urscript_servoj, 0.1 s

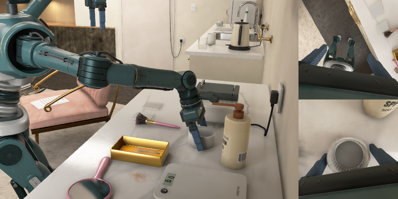R joints 83 70 -96 75 -105 65 -125, 515 -562 930, 24 -24 -94, -71 -71 0, 110. L joints 136 11 -97 89 -46 94 -104, 352 -15 1255, 0 0 -100, 0 -100 0, 110. Torso joints 435. Camera -92 -1333 1410, 44 84 -33, 89 -46 0
servoj([1.4446, 1.2298, -1.6736, 1.3037, -1.8385, 1.1270, -2.1879]) # right
rq_move(0) # right
servoj([2.3649, 0.1994, -1.6895, 1.5492, -0.7963, 1.6424, -1.8099]) # left
rq_move(0) # left
set_torso([0.435])

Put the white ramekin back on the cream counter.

servoj([1.4518, 1.2363, -1.6701, 1.3145, -1.8401, 1.1377, -2.1866]) # right
